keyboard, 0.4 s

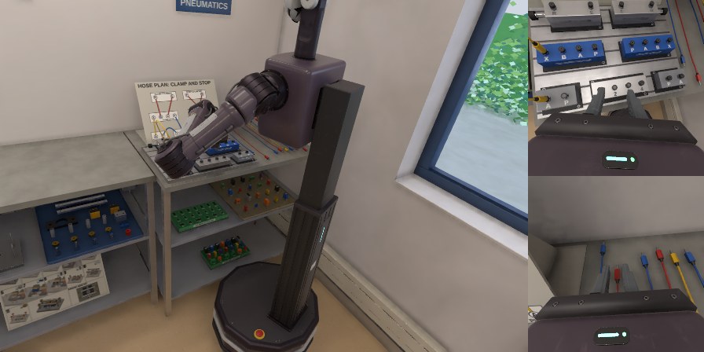R -96 722 1810, -48 57 66, 81 0 58, 22. L -140 648 1280, -13 83 55, 93 -9 35, 40. Base. Camera 1612, 7 51 86, 99 -14 0

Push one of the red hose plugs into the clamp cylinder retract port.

R> a1 f5 w2 L> d43 r6 w78 i5 e4 j9
